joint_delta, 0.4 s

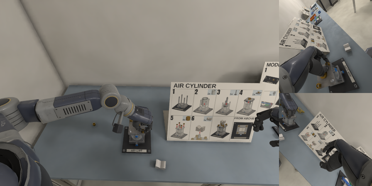R joints 80 69 -55 116 85 -92 -2, 403 -292 290, -1 0 -100, 87 50 0, 34, tips 15 22 125, 23 71 125, 6 71 125, -10 41 66, -21 39 60. L joints 55 73 -98 108 84 -52 -21, 414 87 127, 1 0 -100, -32 95 0, 0, tips 12 -36 123, 21 -57 125, 6 -45 63, -10 -42 57, -21 -41 51. Torso joints 654. Base. Head 15 45. Camera 113 21 667, 68 18 -71, 26 -97 0

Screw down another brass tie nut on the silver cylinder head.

R500500499499499501499499t500500500i500500500r500500499l500500500 L513389516603145387943506t502504500i497495500m500501501r500500500l501500500 B500500500 E500499
